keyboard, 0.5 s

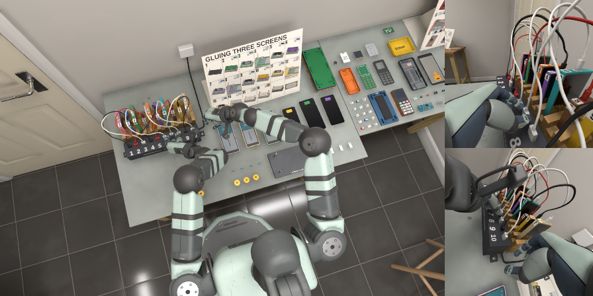R -22 1137 408, -9 98 -15, -85 0 52, 12, tips 13 22 105, 13 57 105, 5 37 62, -8 34 55. L -182 1165 371, -25 59 77, 95 -2 32, 4, tips 12 -28 104, 14 -51 105, 6 -38 52, -8 -36 47. Base. Camera 1253, 2 96 26, 100 -2 0

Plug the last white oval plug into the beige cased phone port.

L> f3 x4 thumb -1 6 3 index -1 -8 4
